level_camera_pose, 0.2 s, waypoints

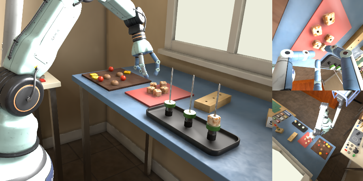R 62 317 1050, 27 92 -28, 65 -39 -65, 37, tips 0 -16 133, 27 16 147, -28 16 147. Base. Camera 405, 1 35 94, 100 -3 0
R515579513527592472565461435037t500500500i500500500m500500500 B500500500

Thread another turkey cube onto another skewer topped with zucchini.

R515580514527592473565461435037
